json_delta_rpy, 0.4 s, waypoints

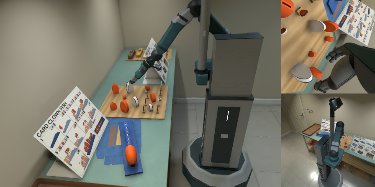R -17 621 979, 49 59 -64, -86 46 -23, 70, tips 15 4 124, 24 90 125, 7 89 126. Base. Camera -1272 306 1637, 83 19 -52, 17 -98 -9

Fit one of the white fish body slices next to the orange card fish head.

{"arm": {"position": {"x": -0.5, "y": 0.1, "z": 0.0}, "rotation": {"roll": 0.0, "pitch": 0.0, "yaw": 0.1}, "thumb": {"thumb_x": 0.2, "thumb_y": -0.3, "thumb_z": -0.1}, "index": {"index_x": 0.0, "index_y": -0.4, "index_z": 0.0}, "middle": {"middle_x": -0.1, "middle_y": 0.0, "middle_z": 0.0}}, "base": {"forward": 46.2, "left": 0.0, "turn_left": 0.0}}
